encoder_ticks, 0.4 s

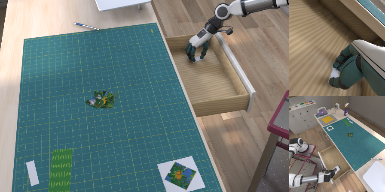R joints -22 -74 -113 96 -42 39 -55, 95 -681 797, 1 0 -100, 82 -57 1, 26, tips 15 26 125, 21 67 126, 4 67 125, -12 68 122. Camera 1279 -161 1832, -58 -40 -71, -56 83 -2
1800,1209,766,3139,1569,2490,1427,26,15,26,125,21,67,126,4,67,125,-12,68,122

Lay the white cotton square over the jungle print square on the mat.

1803,1199,769,3141,1568,2492,1415,22,17,31,124,20,68,125,4,68,125,-12,68,122
